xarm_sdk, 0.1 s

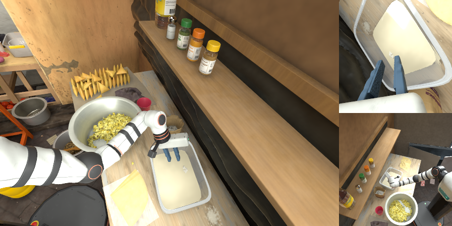R 390 -496 132, -20 -48 -85, -26 87 -43, 30. Camera 91 -519 775, 64 14 -76, 35 -93 12
arm.set_servo_cartesian([389.7, -495.9, 131.9, -153.3, -17.5, -172.0])
arm.set_gripper_position(266)

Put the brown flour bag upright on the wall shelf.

arm.set_servo_cartesian([428.0, -508.0, 133.3, -152.1, -19.2, -146.7])
